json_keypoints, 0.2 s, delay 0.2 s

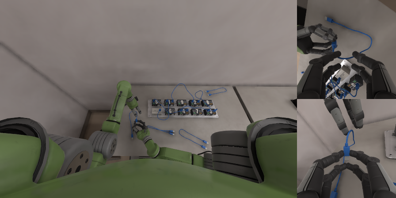R 313 94 76, 78 53 -34, 42 -84 -34, 8, tips 18 -11 145, 18 13 145, -18 4 145, -18 -5 145. L 390 93 131, -21 -20 -96, 82 49 -28, 27, tips 19 22 147, 18 -21 146, -18 -21 146, -18 21 147. Base. Head 0 60. Camera 97 0 839, 50 0 -87, 0 -100 0
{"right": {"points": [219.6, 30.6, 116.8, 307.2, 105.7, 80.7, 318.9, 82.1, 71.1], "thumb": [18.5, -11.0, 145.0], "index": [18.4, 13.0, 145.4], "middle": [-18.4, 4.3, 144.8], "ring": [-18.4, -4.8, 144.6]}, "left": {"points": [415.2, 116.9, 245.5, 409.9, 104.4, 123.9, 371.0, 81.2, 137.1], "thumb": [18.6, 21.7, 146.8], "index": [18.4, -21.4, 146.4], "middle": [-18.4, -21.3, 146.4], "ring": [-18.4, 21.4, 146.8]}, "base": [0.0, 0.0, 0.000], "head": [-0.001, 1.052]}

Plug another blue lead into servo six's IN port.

{"right": {"points": [222.6, 30.4, 113.4, 312.9, 102.4, 79.2, 321.5, 85.6, 72.4], "thumb": [18.5, 17.1, 127.8], "index": [18.4, -26.8, 118.3], "middle": [-18.4, -33.1, 115.3], "ring": [-18.4, 32.7, 116.1]}, "left": {"points": [397.0, 84.0, 237.1, 386.8, 74.2, 115.6, 350.2, 47.9, 130.0], "thumb": [18.6, 21.9, 146.8], "index": [18.4, -22.0, 146.1], "middle": [-18.4, -21.7, 146.5], "ring": [-18.4, 21.7, 146.9]}, "base": [0.0, -0.2, 0.000], "head": [-0.003, 1.053]}
